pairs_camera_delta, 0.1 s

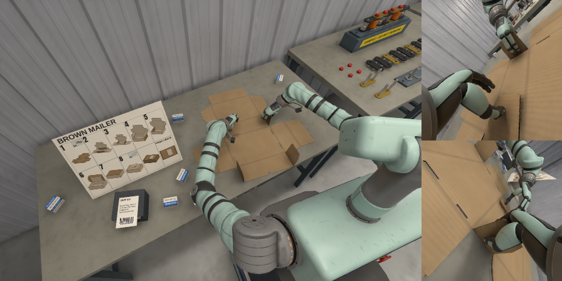R 295 -114 1120, -5 42 91, -93 32 -20, 0, tips 13 34 102, 18 44 104, 4 44 104. L 116 -79 1095, 21 26 94, -47 87 -13, 43, tips 12 -12 104, 18 -68 105, 3 -68 105. Base. Camera 896, -2 -56 -83

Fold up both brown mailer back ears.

R: position x=+0 y=+1 z=+1 rotation rx=-0.1 ry=+0.0 rz=-0.1 thumb thumb_x=+1 thumb_y=+15 thumb_z=-7 index index_x=-1 index_y=-12 index_z=-6 middle middle_x=+0 middle_y=-7 middle_z=-4 | L: position x=-1 y=-3 z=-4 rotation rx=+0.1 ry=+0.1 rz=-0.1 grip=+1 thumb thumb_x=+1 thumb_y=+0 thumb_z=+0 index index_x=+0 index_y=+0 index_z=+0 middle middle_x=+0 middle_y=+0 middle_z=+1 | base forward=+0 left=+0 turn_left=+0.0
